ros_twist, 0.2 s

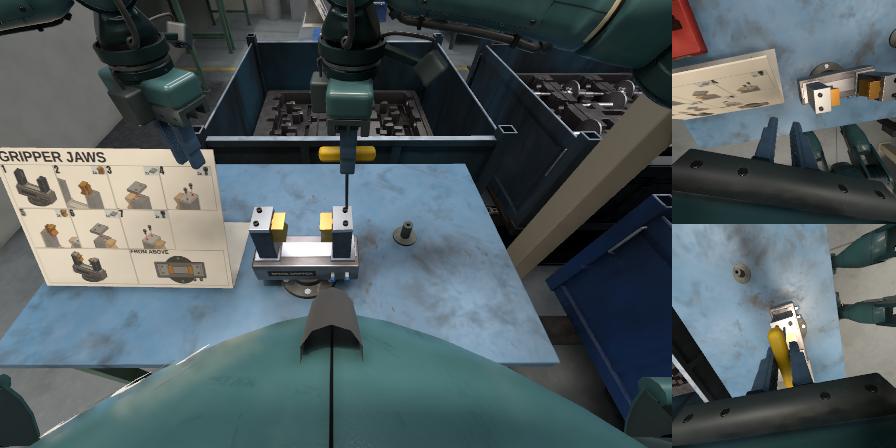R 426 -21 322, 0 0 -100, -100 7 0, 16. L 444 216 315, 0 0 -100, -42 -91 0, 18. Base. Head -1 51. Camera 106 -1 566, 63 -1 -77, -1 -100 0

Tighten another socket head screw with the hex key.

right_twist: {linear: {x: -0.014, y: -0.004, z: 0.002}, angular: {x: 0.00, y: 0.00, z: 2.08}}
right_gripper: {position: 0.000}
left_twist: {linear: {x: 0.000, y: 0.000, z: 0.000}, angular: {x: 0.00, y: 0.00, z: 0.00}}
left_gripper: {position: 0.018}
cmd_vel: {linear: {x: 0.000, y: 0.000}, angular: {z: 0.00}}
head: {pan: 0.00, tilt: 0.00}
